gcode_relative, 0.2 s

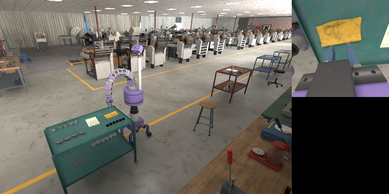R 543 127 154, 0 1 -100, 100 -2 0, 33. Base. Camera 1508 1947 1256, -61 -66 -43, -73 68 0

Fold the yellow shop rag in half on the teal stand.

G91 G1 X-19.1 Y-1.1 Z-19.7
